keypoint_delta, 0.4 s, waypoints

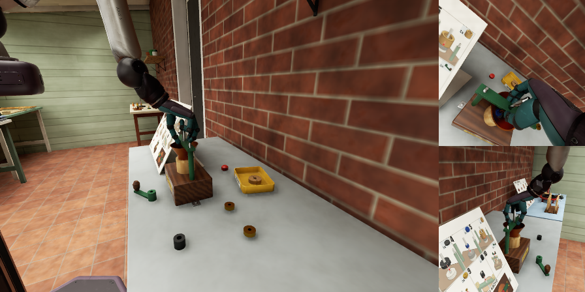R -117 172 605, 4 100 3, 92 -5 39, 19, tips 15 30 124, 24 64 126, 7 64 125, -10 43 56, -22 41 51. Base. Camera 348, 0 31 95, 100 2 0

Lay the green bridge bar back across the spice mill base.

R500500501496501498504500501t500498500i500502500m500502500r500500500l500500500 B500500500
